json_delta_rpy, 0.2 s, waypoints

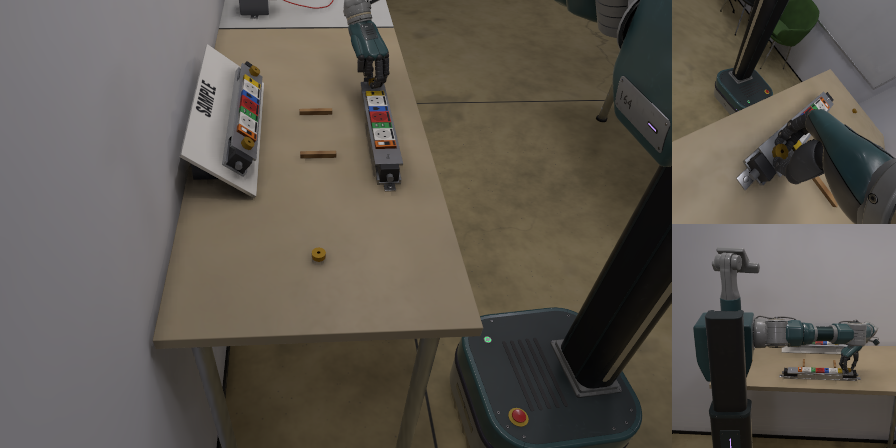R 398 -529 55, -1 0 -100, -31 95 0, 15, tips 15 32 123, 25 61 125, 5 61 124, -10 43 56, -22 41 51. Base. Camera 670 647 744, -11 -70 -70, -99 14 2

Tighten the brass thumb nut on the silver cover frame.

{"arm": {"position": {"x": -1.0, "y": -0.3, "z": -0.9}, "rotation": {"roll": 0.1, "pitch": -0.6, "yaw": -24.5}, "grip": 0.00, "thumb": {"thumb_x": 4.9, "thumb_y": 28.3, "thumb_z": -11.8}, "index": {"index_x": -4.0, "index_y": -17.0, "index_z": -7.0}, "middle": {"middle_x": 0.2, "middle_y": -13.1, "middle_z": -5.9}, "ring": {"ring_x": -0.5, "ring_y": -0.4, "ring_z": 0.3}, "little": {"little_x": 0.7, "little_y": -0.9, "little_z": 0.8}}, "base": {"forward": 0.1, "left": -0.1, "turn_left": 0.0}}
